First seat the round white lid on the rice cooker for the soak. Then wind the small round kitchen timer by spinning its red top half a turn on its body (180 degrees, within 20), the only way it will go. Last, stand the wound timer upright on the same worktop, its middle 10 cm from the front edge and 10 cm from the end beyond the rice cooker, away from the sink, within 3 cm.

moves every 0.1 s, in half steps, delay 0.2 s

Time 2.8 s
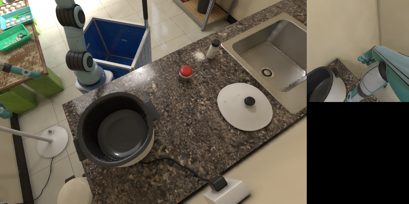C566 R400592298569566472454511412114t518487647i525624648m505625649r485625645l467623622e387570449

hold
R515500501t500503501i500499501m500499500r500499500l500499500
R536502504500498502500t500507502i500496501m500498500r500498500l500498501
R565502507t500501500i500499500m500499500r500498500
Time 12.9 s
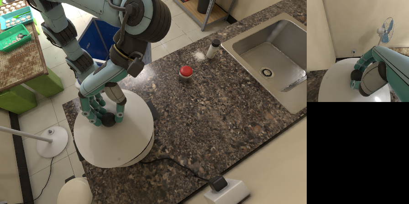C566 R466595279503588453400500493035t518531647i526584649m504584650r486577645l467580630e410565378

R500504502503500503500
R503512503505500505500
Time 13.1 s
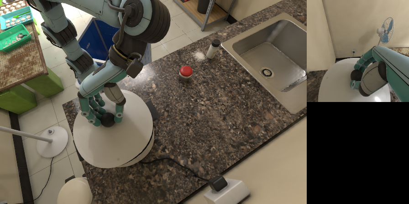C566 R466595279503588453400499493035t518531647i526584649m504584650r486577645l467580630e410565378

R502518501
R502520501
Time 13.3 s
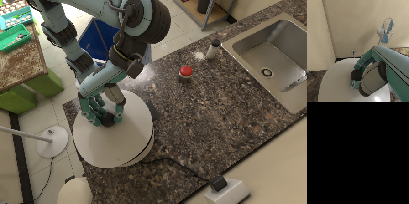C566 R466596279502589454400498493035t518531647i526584649m504584650r486577645l467580630e411566378

R500516502
R500514502
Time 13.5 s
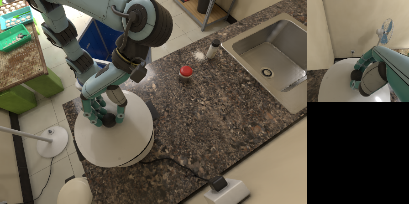C566 R466597279501589455400498493035t518531647i526584649m504584650r486577645l467580630e411566377

R500510502
R500508502
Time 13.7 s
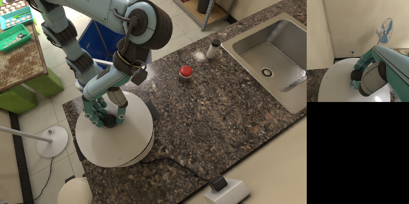C566 R466599279501589455400497493035t518531647i526584649m504584650r486577645l467580630e411566377

hold
hold
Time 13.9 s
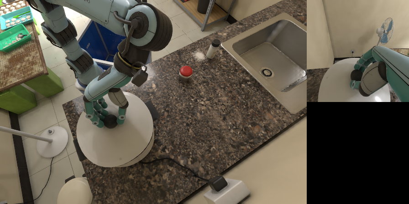C566 R467600279501589455400497493035t518531647i526584649m504584650r486577645l467580630e411566377

hold
R500500500t504530490i498480494m501487495
Rt501511498i499493499m500496499
Rt500499500i501500500m500501500
Ri501501500r500501500l500501500
Rm500501500r500502500l500502500
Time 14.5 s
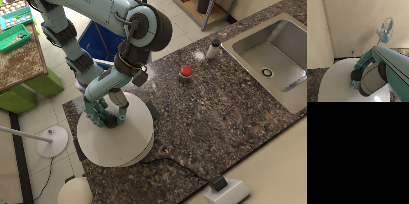C566 R467600279501589455400497493036t518530648i525584649m504584650r486577645l467580630e411566378

Rt500500499i500501500r500502500l500502500
Rt500498500i500502500m500503500r500504500l500504500
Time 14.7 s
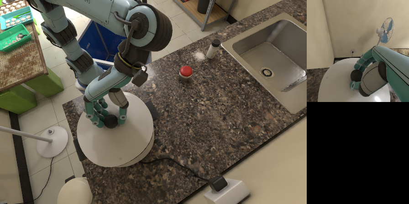C566 R467600279501589455400497493040t518528648i526586650m504586650r486579645l467581630e411566378

Rt500496500i499502500r500504500l500504500
R499492502500496500500t500494500i499504499m500505499r500508500l500508500
R497480505500490500500t500497500i499502499m500502499l500505500
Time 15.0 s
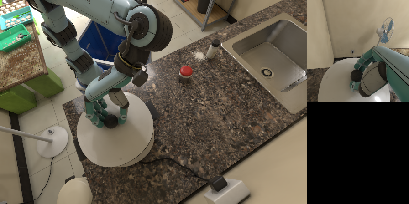C566 R467600279501589455400497493042t518527647i526587650m504587650r486581645l467583630e411566377

R498464511500482500500t500497501i500504500m500503500r500507500l500507500
R502448518500472500500l500504500
